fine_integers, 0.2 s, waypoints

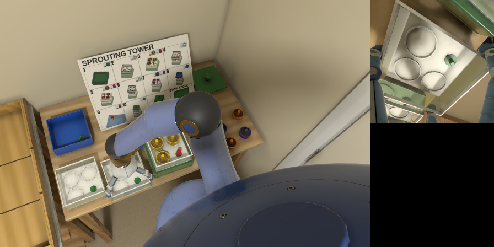R 337 215 40, 0 0 -100, -100 0 0, 142, tips 0 -86 144, 77 43 142, -78 44 141. Base. Camera -35 242 1047, 42 -27 -86, -41 -91 9
33729,21512,3993,22261,-22167,43,14210,0,-8610,14360,7735,4315,14169,-7772,4369,14140,0,0,0

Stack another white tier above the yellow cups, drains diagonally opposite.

33756,21519,3901,22262,-22164,48,14210,0,-7206,14778,5425,3216,15003,-5560,3208,14988,3,-4,0
